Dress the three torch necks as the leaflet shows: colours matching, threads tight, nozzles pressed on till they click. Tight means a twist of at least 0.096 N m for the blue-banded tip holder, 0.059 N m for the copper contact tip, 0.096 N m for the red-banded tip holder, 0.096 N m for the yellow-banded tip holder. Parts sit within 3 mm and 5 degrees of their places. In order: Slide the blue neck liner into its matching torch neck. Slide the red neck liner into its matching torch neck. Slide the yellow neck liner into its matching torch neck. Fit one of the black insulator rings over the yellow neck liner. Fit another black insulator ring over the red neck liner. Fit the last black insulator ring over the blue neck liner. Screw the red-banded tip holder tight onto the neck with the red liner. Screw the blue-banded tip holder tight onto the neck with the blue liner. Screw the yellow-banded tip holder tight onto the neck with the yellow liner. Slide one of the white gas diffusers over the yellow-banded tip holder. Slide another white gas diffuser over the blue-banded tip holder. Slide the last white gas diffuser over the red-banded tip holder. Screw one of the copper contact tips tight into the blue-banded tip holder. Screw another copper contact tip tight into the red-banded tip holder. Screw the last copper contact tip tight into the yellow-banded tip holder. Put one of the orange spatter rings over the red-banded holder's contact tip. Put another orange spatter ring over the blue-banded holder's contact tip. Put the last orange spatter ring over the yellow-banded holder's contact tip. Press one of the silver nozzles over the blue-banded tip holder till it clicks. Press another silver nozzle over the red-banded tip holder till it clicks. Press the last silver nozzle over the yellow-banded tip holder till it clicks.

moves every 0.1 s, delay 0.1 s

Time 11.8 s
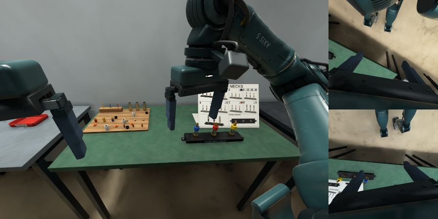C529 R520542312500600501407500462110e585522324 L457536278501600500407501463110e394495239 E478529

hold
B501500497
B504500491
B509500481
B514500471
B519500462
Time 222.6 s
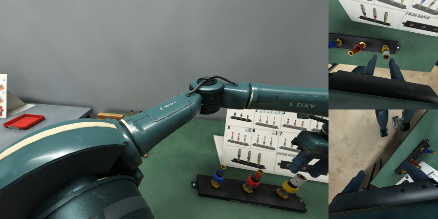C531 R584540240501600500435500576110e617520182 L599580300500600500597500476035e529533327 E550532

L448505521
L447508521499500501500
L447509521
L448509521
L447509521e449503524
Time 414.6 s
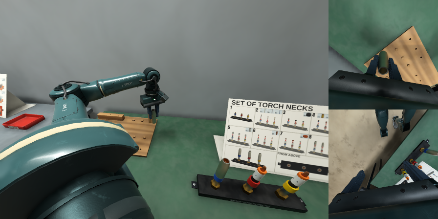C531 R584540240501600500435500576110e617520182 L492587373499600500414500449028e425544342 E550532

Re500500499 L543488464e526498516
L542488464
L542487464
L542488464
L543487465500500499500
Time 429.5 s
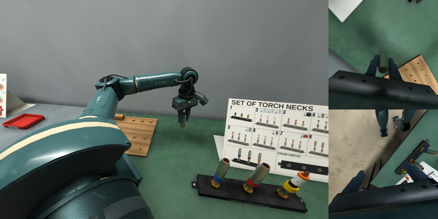C531 R584540240501600500435501576110e617520182 L530585362499600500414500449028e456541355 E550532

L542488464
L541488464
L541487465500500499500
L541488465
L542488464
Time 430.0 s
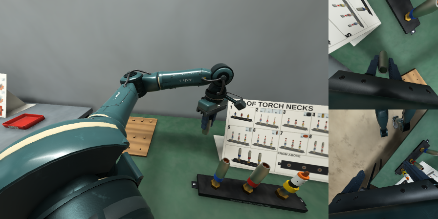C531 R584540240501600500435500576110e617520182 L549579345500600500414500449028e474538356 E550532

L542488464e547488489
L542487465
L542487465
L542488464
L542488464501500499500
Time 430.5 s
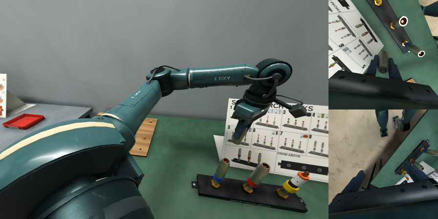C531 R584540240501600500435501576110e617520182 L572573326500600499414499449028e499533350 E550532

L542487465
L542487465
L542488464
L541489465
L537495469
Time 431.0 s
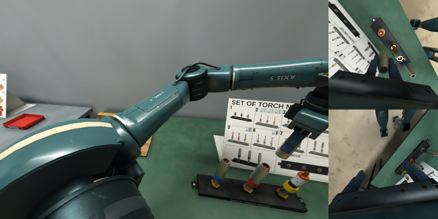C531 R584540240501600500435501576110e617520182 L593567307499600500414499449028e522528333 E550532

L530503476
L517510487
L506512496
L500508500
L500503501
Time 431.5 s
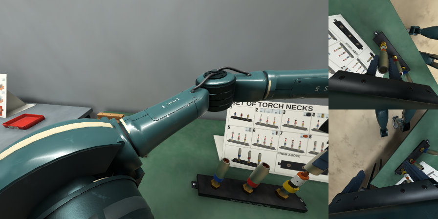C531 R584540240501600500435500576110e617520182 L604570298500600500414500449028e533528320 E550532

hold
hold
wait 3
L499503500
L498507500
L499510500
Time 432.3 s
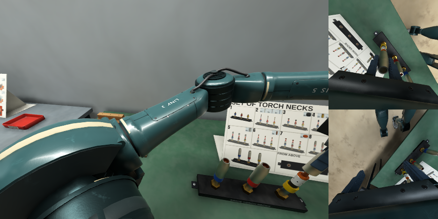C531 R584540240501600500435500576110e617520182 L604571298500600500414500449028e533529321 E550532

L499511500
L500510500
L500508500
L500506500
L500504500
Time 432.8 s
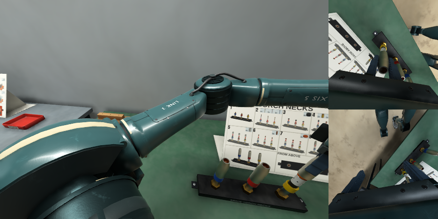C531 R584540240501600500435500576110e617520182 L603577298500600500414500449028e533532322 E550532

L500502500
hold
hold
hold
L500503500
L500508500
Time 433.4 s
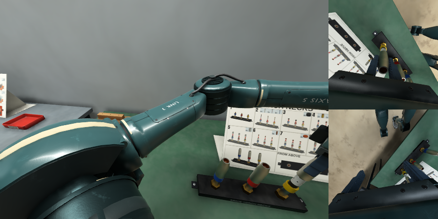C531 R584540240501600500435500576110e617520182 L604578298500600500414500449028e533533322 E550532

L499513500
L500516500
L500517500
L500515500
L500512500
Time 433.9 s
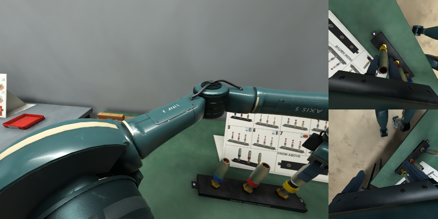C531 R584540240501600500435500576110e617520182 L603585298500600500414500449028e533536323 E550532

L500511500
L499512500
L500512500
L500511500
L500512500
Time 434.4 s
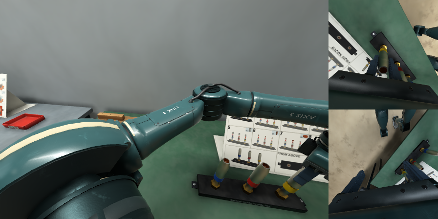C531 R584540240501600500435500576110e617520182 L604589299501600500414500449028e533538324 E550532

L500509500
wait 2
L500504500
L500502500
L500499500
L500497500
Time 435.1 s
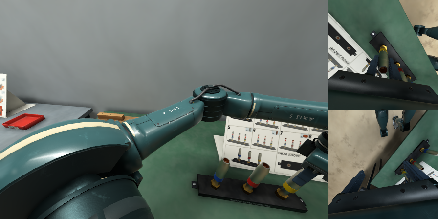C531 R584540240501600500435500576110e617520182 L603590298500600500414500449028e532539324 E550532

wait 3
L500499500
L500501500
hold
L500502500500500500515
hold
hold
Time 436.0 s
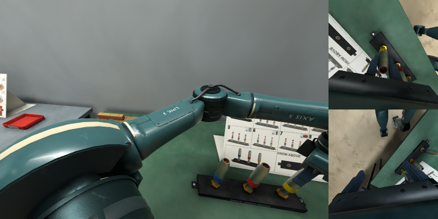C531 R584540240501600500435500576110e617520182 L604590299500600500414500449034e533539323 E550532

hold
hold
hold
L500490500
L500478500
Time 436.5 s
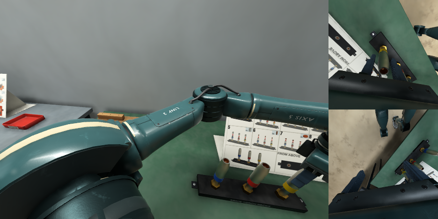C531 R584540240501600500435500576110e617520182 L603590298500600500414500449043e533539324 E550532

L500465500
L497458500
L488456498
L477460497500500500527
L467468495
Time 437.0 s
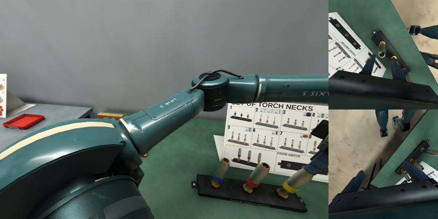C531 R584540240501600500435500576110e617520182 L600571298500600500414500449043e531530323 E550532

L462477494
L464485495e478485519
L470491496e480482514
L479494497e485487509
L487497498
